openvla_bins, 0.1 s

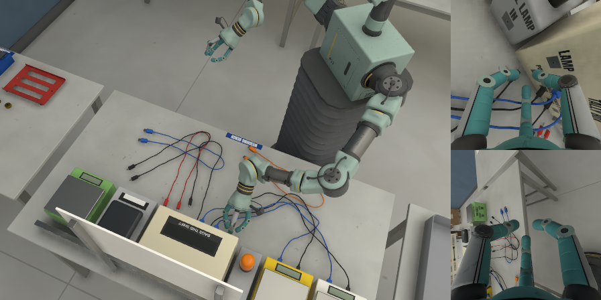R -63 -414 1591, -73 54 42, 60 21 77, 27, tips 0 -21 146, 19 11 147, -18 11 147. L 25 287 1344, -28 93 25, -21 19 -96, 27, tips 0 21 146, 18 -11 147, -19 -10 147. Base. Camera 1369, 5 -52 -85

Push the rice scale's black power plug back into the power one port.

128 128 128 128 128 128 48 128 128 128 128 128 128 128 128 128 128 129 129 128 128 128 48 128 128 128 128 128 128 128 128 128 128 128 128
